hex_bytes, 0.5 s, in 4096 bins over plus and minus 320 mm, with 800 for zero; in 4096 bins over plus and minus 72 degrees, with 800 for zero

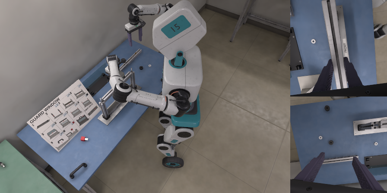R -81 1015 1205, 0 100 0, -77 0 -63, 79. L -207 1145 888, 0 100 0, 81 0 -58, 29. Base. Camera 2116, -1 82 57, 100 1 0

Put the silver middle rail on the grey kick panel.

80080080080080080061D7FA800966800800800FFF800800800
